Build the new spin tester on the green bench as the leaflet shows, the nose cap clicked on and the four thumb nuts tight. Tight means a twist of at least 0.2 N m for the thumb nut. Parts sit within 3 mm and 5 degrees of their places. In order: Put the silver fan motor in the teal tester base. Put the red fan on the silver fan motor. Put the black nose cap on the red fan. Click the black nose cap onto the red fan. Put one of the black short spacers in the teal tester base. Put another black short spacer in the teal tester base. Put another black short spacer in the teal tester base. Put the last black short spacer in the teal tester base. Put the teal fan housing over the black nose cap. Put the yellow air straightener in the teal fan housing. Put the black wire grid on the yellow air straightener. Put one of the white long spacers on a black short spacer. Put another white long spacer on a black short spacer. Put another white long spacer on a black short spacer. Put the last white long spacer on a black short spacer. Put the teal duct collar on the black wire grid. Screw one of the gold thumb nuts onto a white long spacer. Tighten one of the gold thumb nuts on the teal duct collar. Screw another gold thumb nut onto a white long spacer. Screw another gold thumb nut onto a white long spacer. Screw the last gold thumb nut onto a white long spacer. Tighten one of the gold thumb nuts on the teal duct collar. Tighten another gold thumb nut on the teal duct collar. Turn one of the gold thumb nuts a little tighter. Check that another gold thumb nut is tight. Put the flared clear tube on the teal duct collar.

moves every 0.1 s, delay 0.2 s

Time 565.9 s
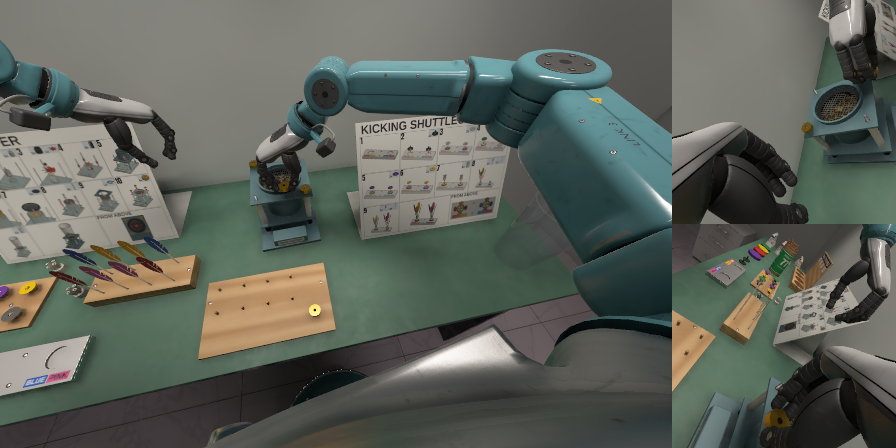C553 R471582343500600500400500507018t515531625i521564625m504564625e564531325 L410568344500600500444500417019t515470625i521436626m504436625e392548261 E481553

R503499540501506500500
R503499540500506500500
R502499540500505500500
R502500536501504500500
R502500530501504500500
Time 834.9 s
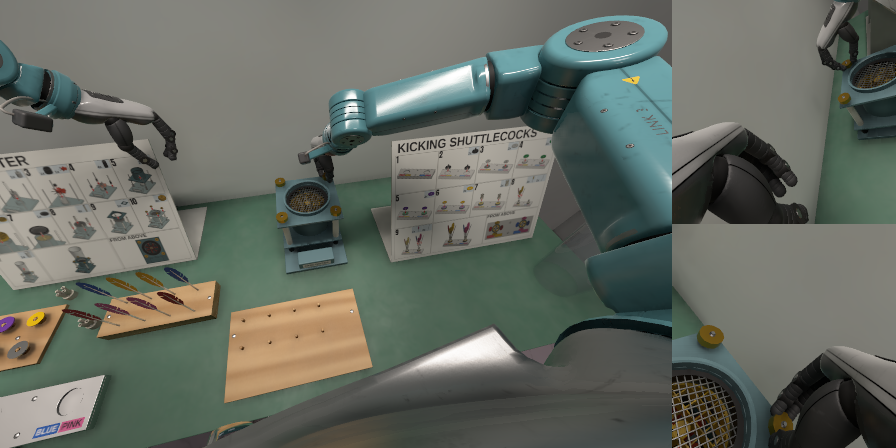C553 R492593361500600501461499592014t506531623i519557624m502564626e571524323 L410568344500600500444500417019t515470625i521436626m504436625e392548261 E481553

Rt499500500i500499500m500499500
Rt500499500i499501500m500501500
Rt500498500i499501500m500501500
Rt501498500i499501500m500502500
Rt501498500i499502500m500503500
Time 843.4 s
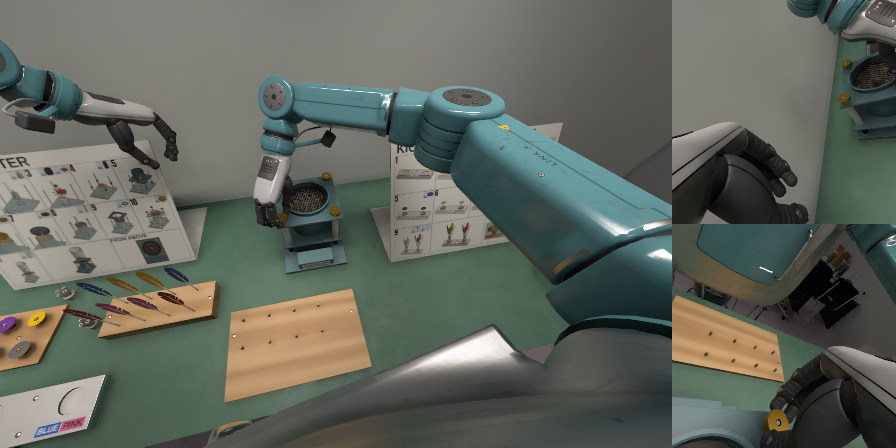C553 R470592326501600500455501410018t514528624i522561625m504560625e542540323 L410569345500600500444500417019t515470625i521436626m504436625e391549261 E481553

R501500500500529500500
R501500499500529500500e524489501
R501500499500529500500
R500500499500529501500
R500500499500529501500
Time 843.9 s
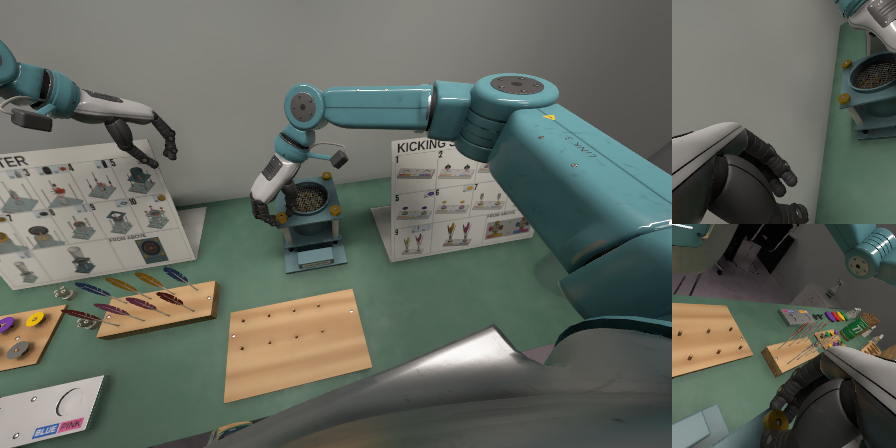C553 R470592326501600501416501445017t514529624i522561625m504561626e557536325 L410568344500600500444500417019t515470625i521436626m504436625e391548261 E481553

R500500499500529500500e509477498
R500500500500529500500
R500500499500529500500
R501500499500529500500
R500500499500529500500t504514496m500493497
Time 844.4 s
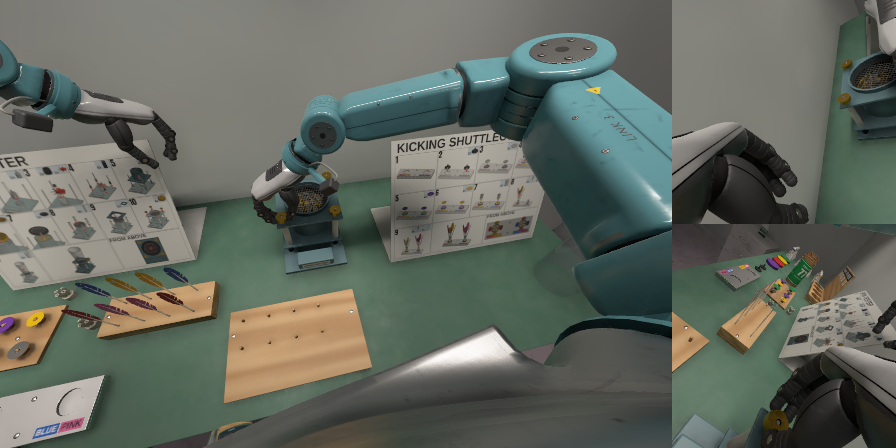C553 R470592326500600501400500495017t514529624i522561625m504561626e563527325 L410568344500600500444500417019t515470625i521436626m504436625e391548261 E481553

R500500499500529500500
R500500499500529500500
R500500499500529500500
R500500499501530500500e483500500
R500500499501530499500
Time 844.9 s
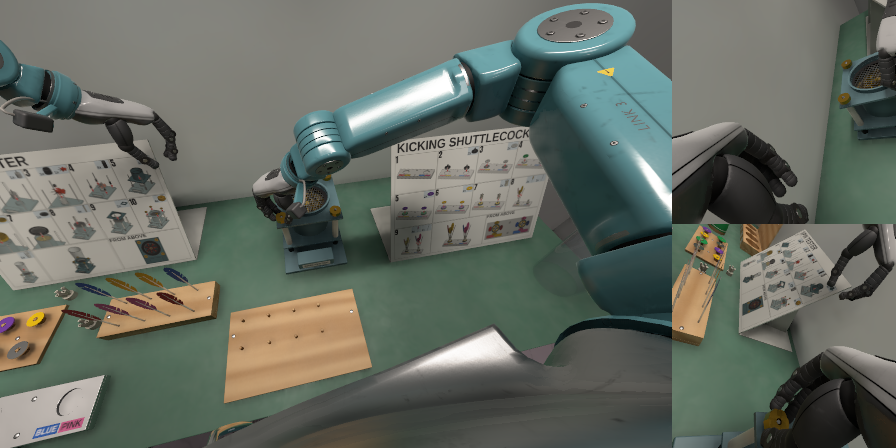C553 R470592326500600500411500546017t515530624i522562625m503561626e561522324 L410568344500600500444500417019t515470625i521436626m504436625e391548261 E481553

R499500499500529499500
R499500500500528500500
R500500499501525500500e477499498
R499500499501521499500
R499500499500516499500
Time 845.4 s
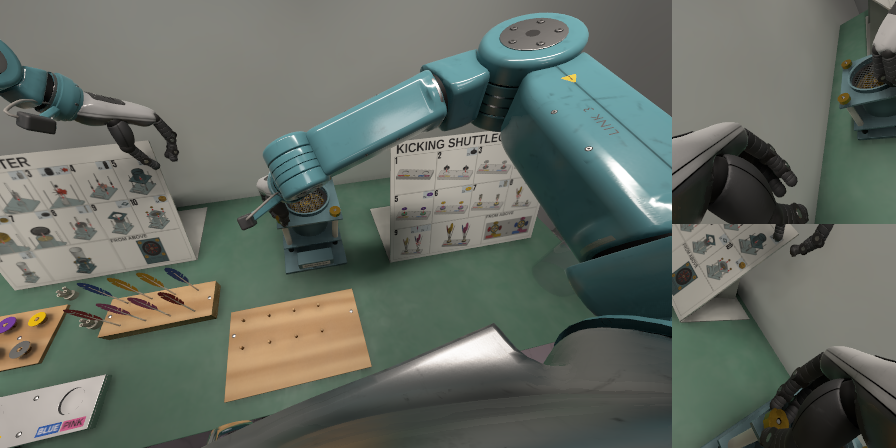C553 R469593326500600500447500585016t515530624i522562625m503561626e551524324 L410569345500600500444500417019t515470625i521436626m504436625e391549261 E481553

R499500499500511500500
R499501499500506500500
hold
hold
Rt501509498i499492498m501494498
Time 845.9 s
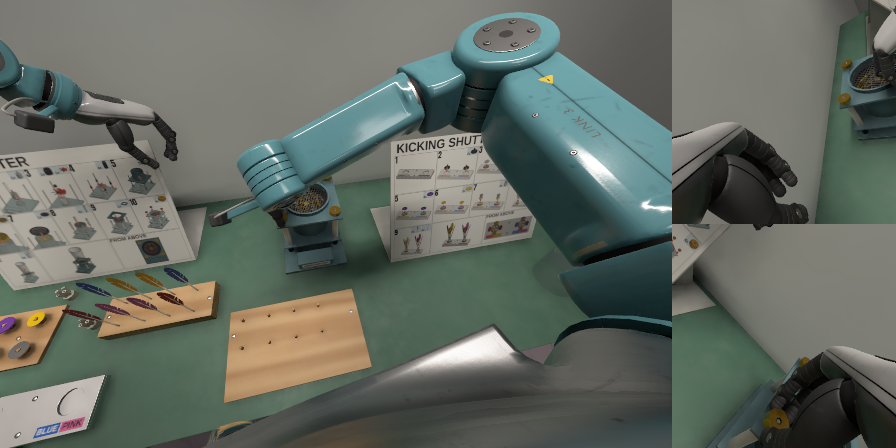C553 R469592326500600500470500595016t516530624i522562625m503561626e544524323 L410568345500600500444500417019t515470625i521436626m504436625e391548261 E481553

Rt500503499i500497499m500498499
Rt500499500i500501500m500501500
Rt500499500m500501500
Rt500498500i500502500m500502500
Rt500498500i500502500m500502500
Rt500495500i500505500m500506500
Rt500497500i499505500m501508499
hold
Rt500499500m501502499
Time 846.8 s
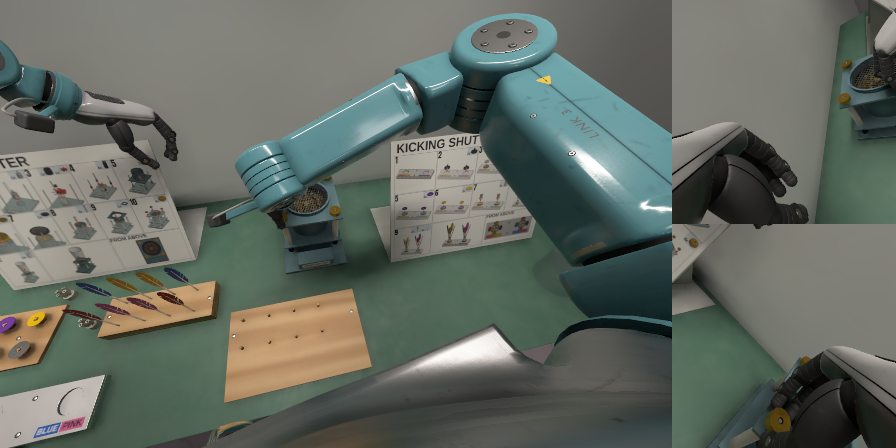C553 R469593326500600500471500596025t515526624i522566625m503566626e544524323 L410569345500600500444500417019t515470625i521436626m504436625e391548261 E481553

Rm501499500
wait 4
R500499501
hold
hold
hold
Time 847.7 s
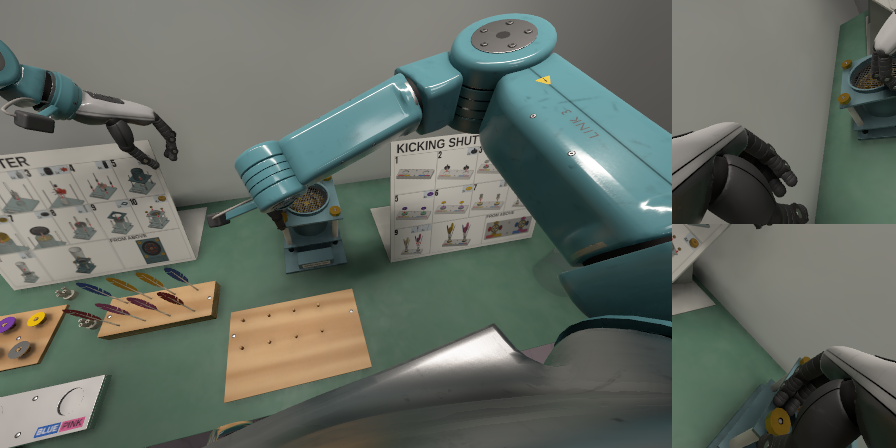C553 R469592326500600500470500596031t515524624i521570625m504570625e544524323 L410568345500600500444500417019t515470625i521436626m504436625e391548261 E481553

R501499500500497500500
R501497500500494500500
R501496500500488500500
R500496500500482500500
R500498499500472500500e524496502
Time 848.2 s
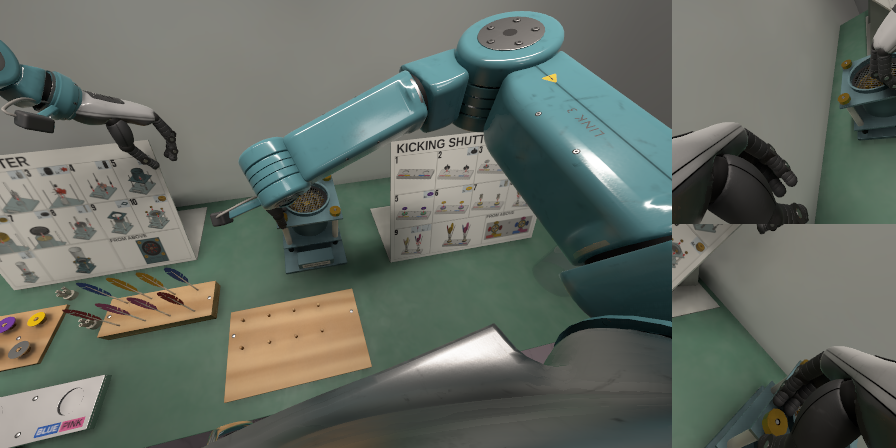C553 R469591326500600500465500594031t515524624i521570625m504570625e545524323 L410568345500600500444500417019t515470625i521436626m504436625e391548261 E481553

R501499499500463500500
R501500499500458500500
R501500500499457500500e525497499
R501501500499460499500
R501500500500463500500e509493498
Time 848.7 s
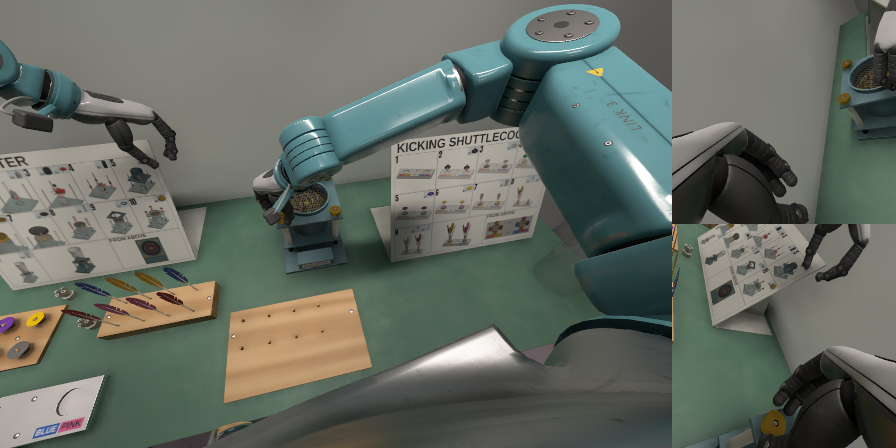C553 R470590326501600501418500557031t515524624i521570625m504570625e558522324 L410568344500600500444500417019t515470625i521436626m504436625e391548261 E481553

R501500500500464501500
R500499501500465501500e505519503
R500500501500465500500e501537505
R501500501500461499500
R501499500500458500500
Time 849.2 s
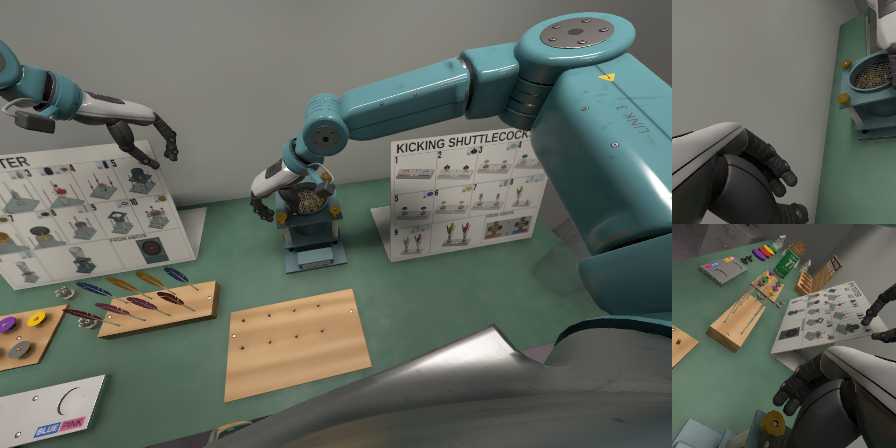C553 R470590326500600501400500494031t515524624i521570625m504570625e563523324 L410568345500600500444500417019t515470625i521436626m504436625e391548261 E481553

R500500499499456500500
R500501500500456500500
R500501501500457500500
R500500501500457500500e456502494
R500500501501457499500
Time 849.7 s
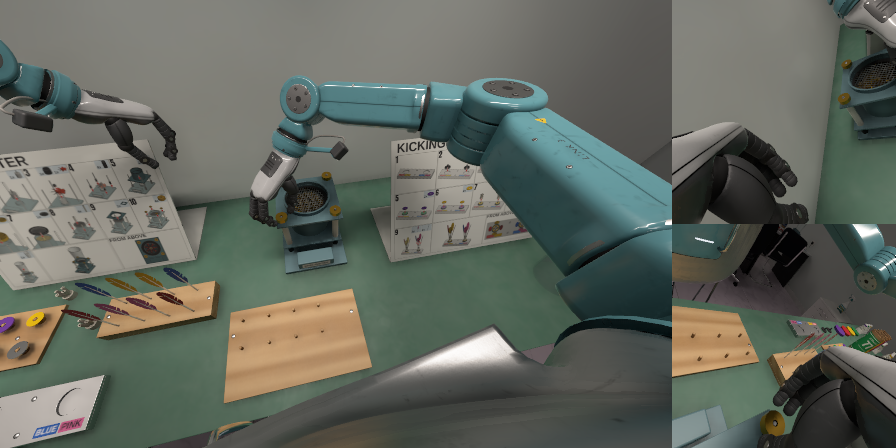C553 R470590326500600500432500426031t515524624i521570625m504570625e553538325 L410568344500600500444500417019t515470625i521436626m504436625e391548261 E481553

R500500501501459499500e453493488
R500502500501467499500
R500502501501476499500
R501502501501483499500
R501503501501488499500
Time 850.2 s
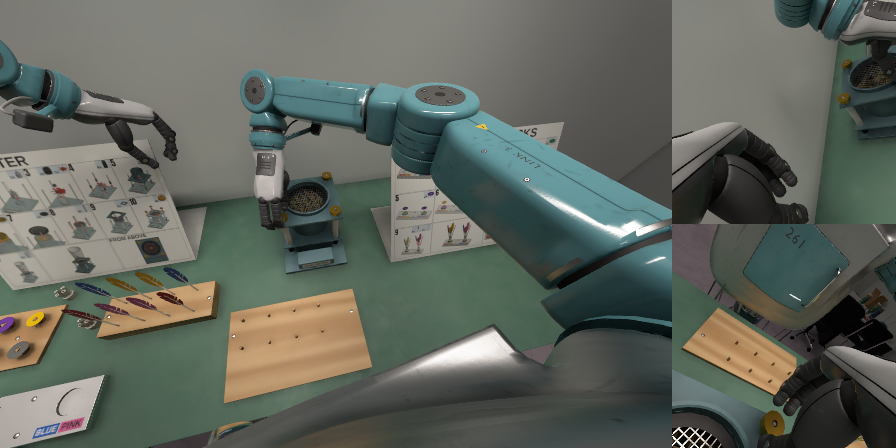C553 R470590326499600499494499400031t515524624i521570625m504570625e531538320 L410568344500600500444500417019t515470625i521436626m504436625e391548261 E481553

R500503501501492500500
R499502500501494500500
R500501500
hold
hold
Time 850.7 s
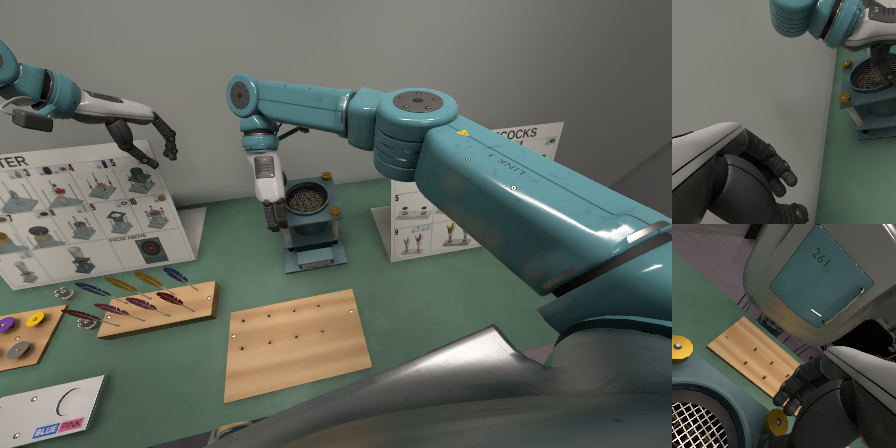C553 R470592326500600500513500401031t515524624i521570625m504570625e524539317 L410568344500600500444500417019t515470625i521436626m504436625e391548261 E481553

hold
Rt500504500i500496500m500496500
hold
Ri500496500m500496500
Rt500503500i500496500m500496500
Rt500503500i500496500m500496500
Rt500498500i500496500m500496500
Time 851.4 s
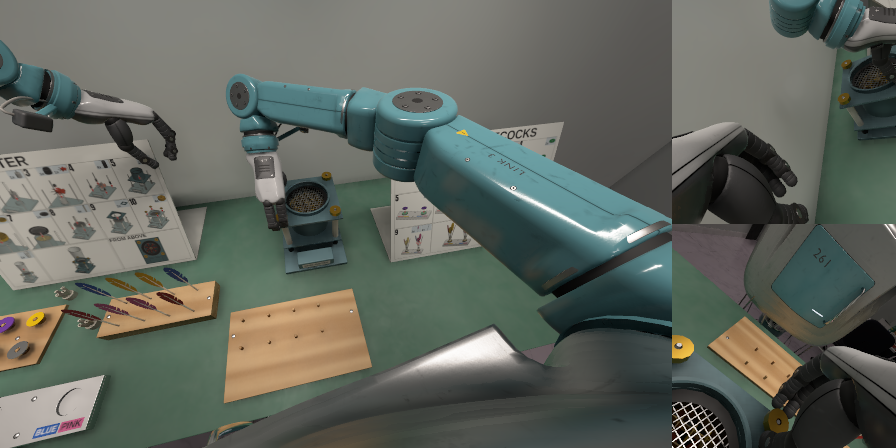C553 R470592327500600500512500401024t515527624i521566625m504566625e524538317 L410568344500600500444500417019t515470625i521436626m504436625e391548261 E481553

Rt500501500i500499500m499500500
Rt501507498i500496498m500499499
Rt501513497i499492497m500497498
Rt501515496i499490497m500495498
Rt501511497i499492498m500496499
hold
Rt502511497
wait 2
R500500500500504500500
R500501500500509500500t501513496i500491497
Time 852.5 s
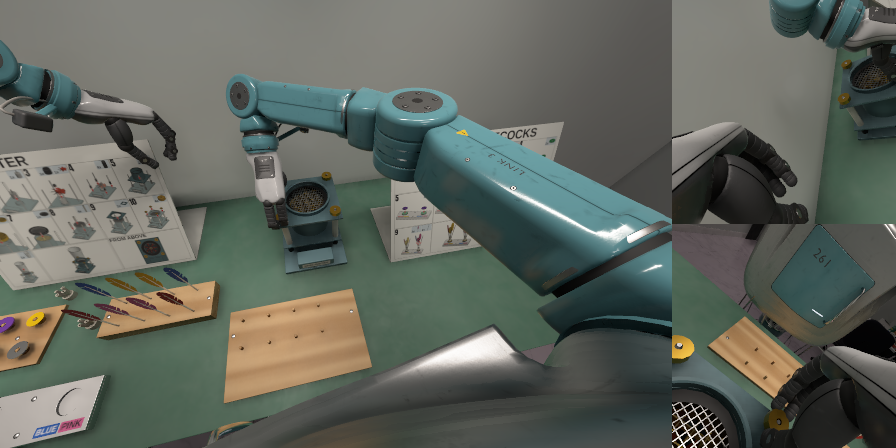C553 R470592327500600500512500401019t515529624i521563625m504563625e524539317 L410568344500600500444500417019t515470625i521436626m504436625e391548261 E481553

R500501500500513500500
R499500499500517500500e519498508
R499500499500523500500m500496498
R500500500500527500500
R500500500500529501500
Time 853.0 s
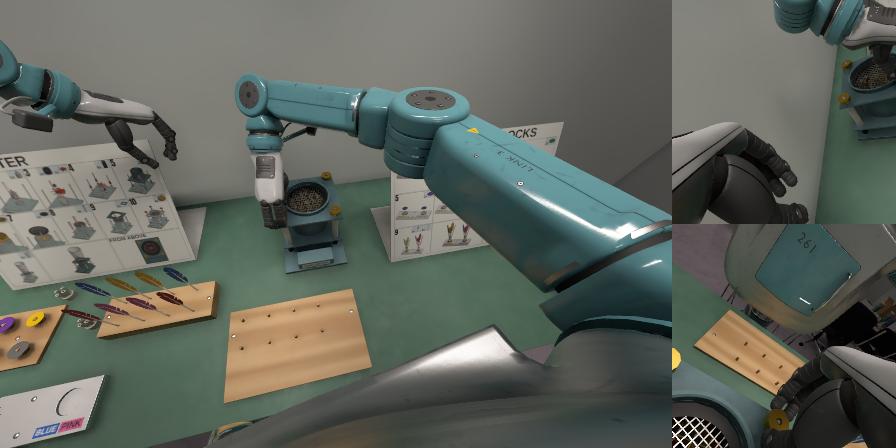C553 R470592326500600501494501400018t514529624i521562625m504563625e529538320 L410568344500600500444500417019t515470625i521436626m504436625e391548261 E481553

R500500499500529501500
R499500500500529501500e531497505
R499500500499529500500
R499500500500529500500
R499500500500529501500e527492503
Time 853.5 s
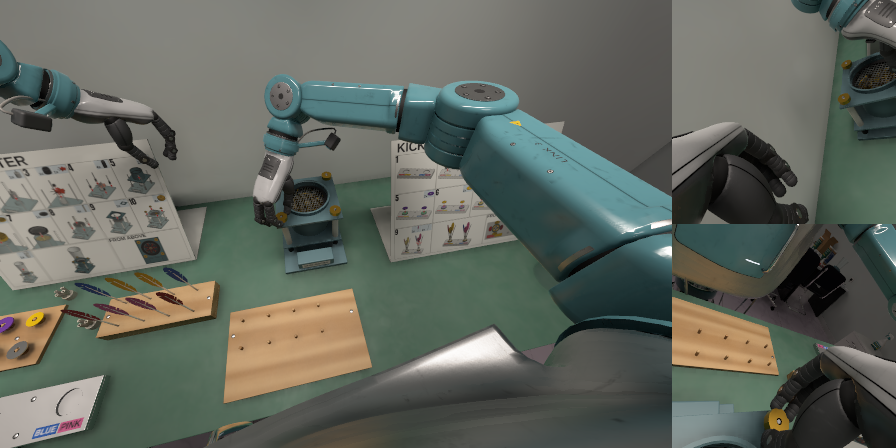C553 R470592326500600501446501416018t514529624i521562625m504562624e546539324 L410568344500600500444500417019t515470625i521436626m504436625e391548261 E481553

R499500500500529501500t503514496
R499500499500529500500
R499500499500529500500
R499500500500529501500
R499500500500529501500e508476498
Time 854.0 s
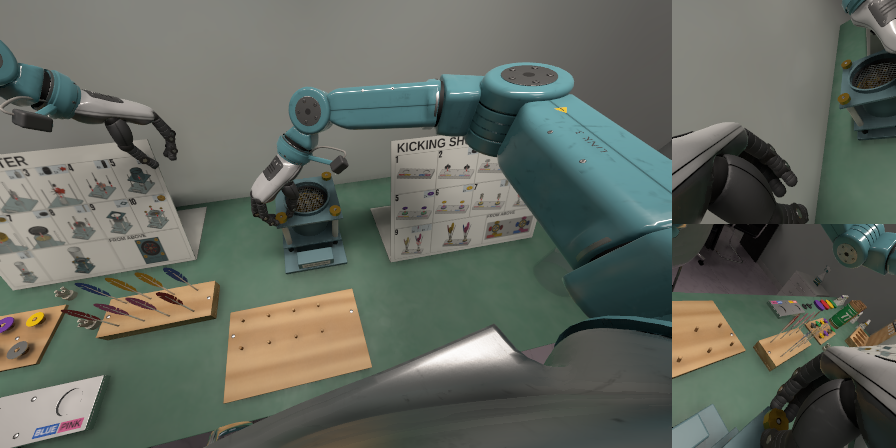C553 R470592326501600501411501455018t515529624i521562625m504562624e559534325 L410568344500600500444500417019t515470625i521436626m504436625e391548261 E481553

R499500500500529500500
R499500500499529500500
R499500500499529501500
R500501500500529500500
R499501500500529500500
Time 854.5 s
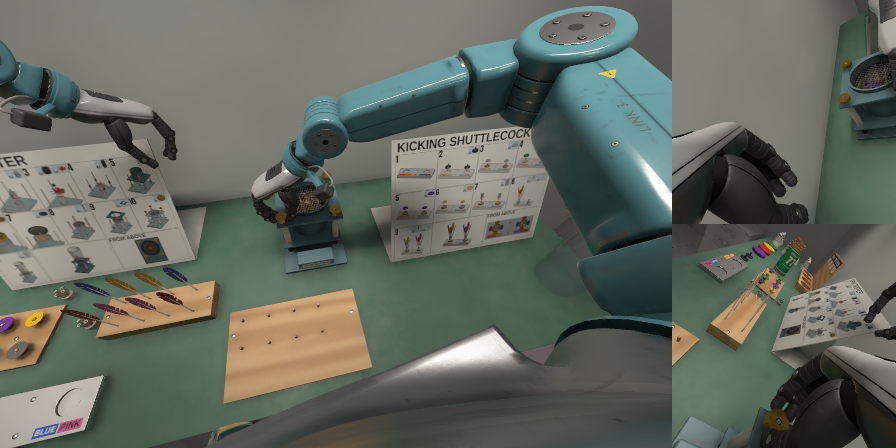C553 R470591326501600501400501506018t515529624i521562625m504562624e562522324 L410568344500600500444500417019t515470625i521436626m504436625e391548261 E481553

R499500501500530500500
R499500501500530501500
R499500501500530500500
R499500501500529500500t502509498i499494499m501498500
R500500501500529500500e479499499
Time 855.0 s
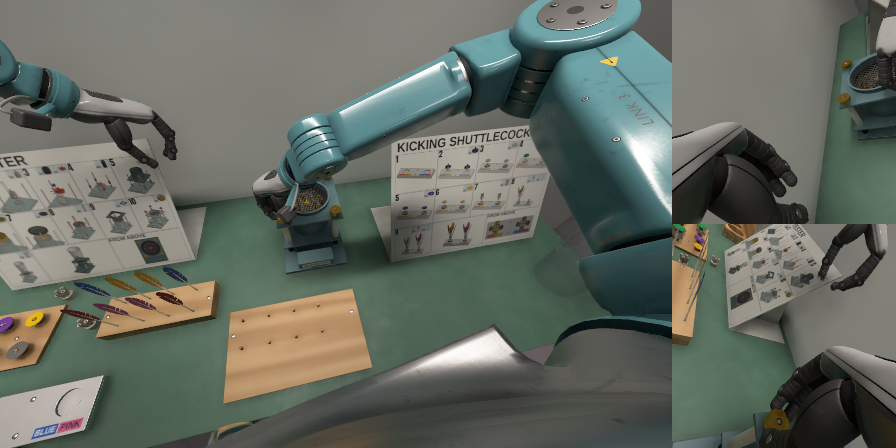C553 R470591326500600500417500556018t515529623i521562625m504562624e558520324 L410568344500600500444500417019t515470625i521436626m504436625e391548261 E481553

R500500501500529500500t502510498i499494498
R499501501500525500500t502509498
R499501500500520500500
R500501500500515500500
R500501500500511500500i500495499
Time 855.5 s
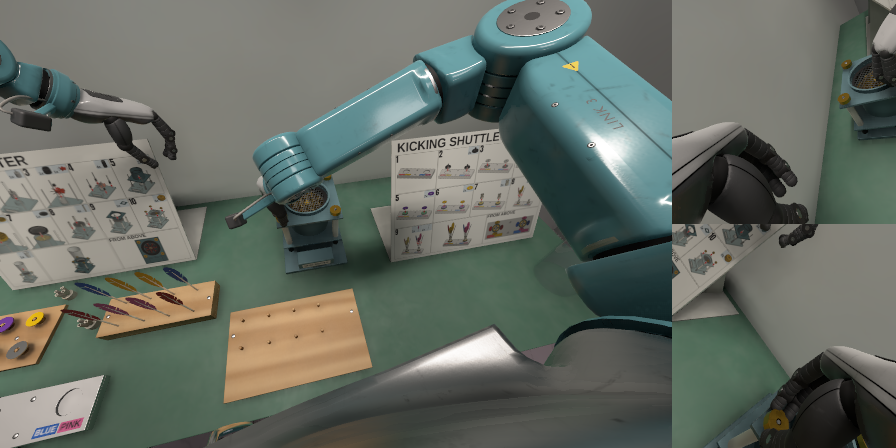C553 R469591326500600500455500589019t515529624i521562625m504563625e548520323 L410568344500600500444500417019t515470625i521436626m504436625e391548261 E481553

R500501500500506500500
Rt501509498m500497499
Rt501510497
Rt501511497i499494498m500496498
Rt501513496i499493497
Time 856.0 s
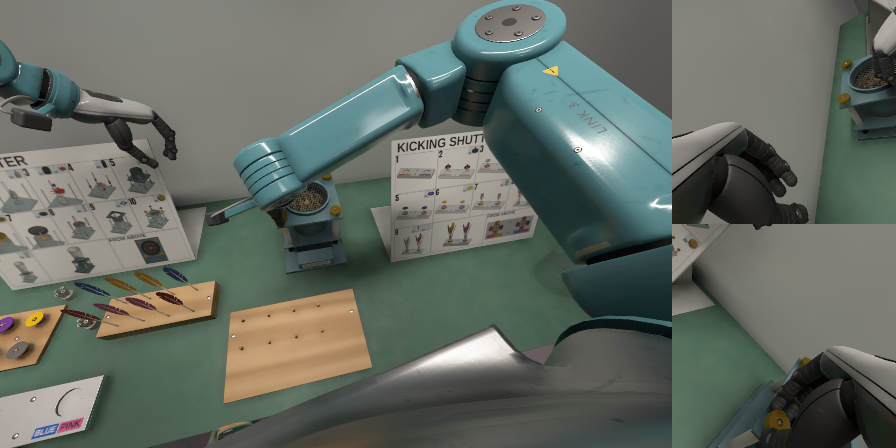C553 R469592326500600500470500595017t515530624i521561625m504563625e543521323 L410568344500600500444500417019t515470625i521436626m504436625e391548261 E481553

Rt500506498i500496499m500498499
Rt500499500i501500500m500500501
Rt500499500i500501500m500501500
Rt500498500i500502500m500502500
Rt500498500i500502500m500502500
Rt500497500i500503500m500503500
Rt500497500i500504500m500504500
Ri500505500m500504500
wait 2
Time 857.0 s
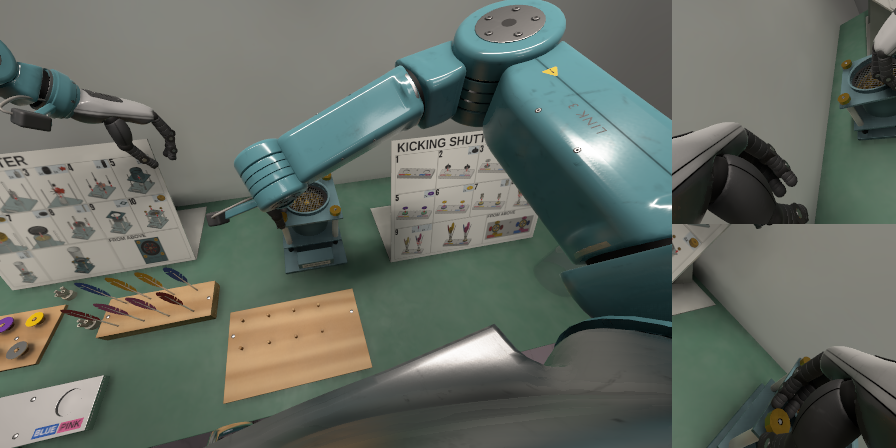C553 R469592326500600500470500595027t515525624i522567625m504568625e543521323 L410568344500600500444500417019t515470625i521436626m504436625e391548261 E481553

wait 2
R500498500500498500500
R500496500500494500500e504494499
R501496500500488500500
R501496499500482500500
R501499499500472499500
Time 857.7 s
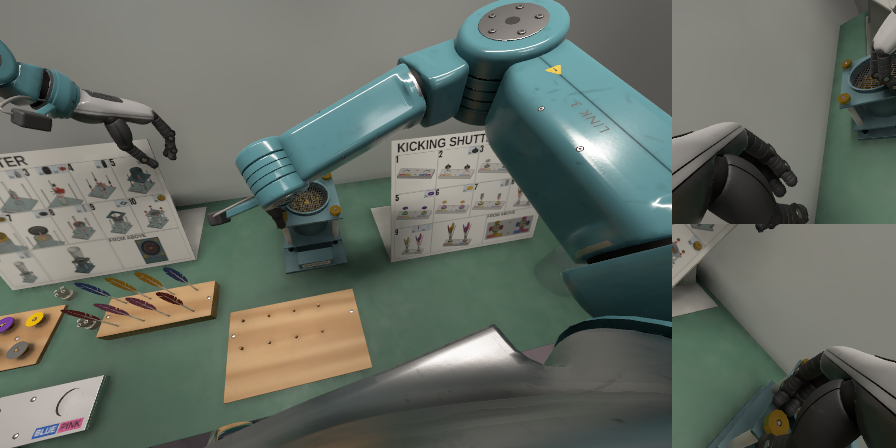C553 R469591326500600500467500594030t515524624i522569625m504570625e544521323 L410568344500600500444500417019t515470625i521436626m504436625e391548261 E481553

R500499500500462500500e530499502
R501500499500458500500
R502500499499458500500
R501500500499461500500e516494498
R501500501499464500500
